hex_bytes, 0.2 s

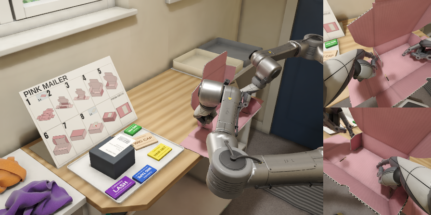R 355 769 1189, 3 93 -36, -87 20 45, 0, tips 27 86 102, 31 118 131, 5 43 70, -11 41 63. L 214 718 1048, 54 83 9, 65 -35 -68, 0, tips 27 -85 102, 31 -117 132, 5 -43 69, -10 -40 63. Base. Camera 1591, 0 52 85, 100 0 0

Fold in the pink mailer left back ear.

7F98007FF800800800FFF8008008008008008008008008008008008008827DA8308837237A8FFF800800800800800800800800800800800800800800800
